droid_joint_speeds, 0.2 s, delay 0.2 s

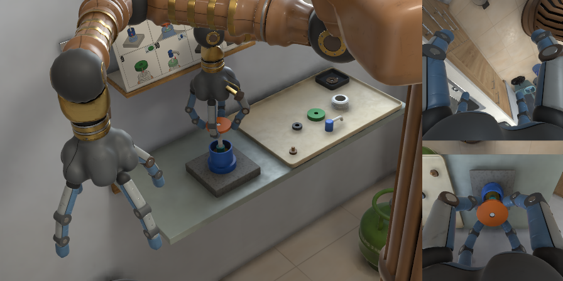R joints -33 66 -68 63 59 -97 22, 446 435 179, 0 0 -100, 38 93 0, 67, tips 0 -44 178, 43 0 178, 0 43 178, -44 0 178. L joints 51 92 80 119 -96 -97 -46, -65 729 400, 0 0 -100, 57 -82 0, 195, tips 0 110 179, 110 0 179, 0 -110 179, -110 0 179. Torso joints 405. Camera -844 660 1107, 79 -12 -60, -21 -97 -8

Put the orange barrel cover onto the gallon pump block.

[-0.05, -0.12, -0.03, -0.15, -0.10, 0.17, -0.07, 0.73, 0.000, 0.000, 0.000, 0.000, 0.000, 0.000, 0.000, 0.000, 0.000, 0.000, 0.000, 0.000, 0.00, 0.00, 0.00, 0.00, 0.00, 0.00, 0.00, 0.00, 0.000, 0.000, 0.000, 0.000, 0.000, 0.000, 0.000, 0.000, 0.000, 0.000, 0.000, 0.000, 0.000]
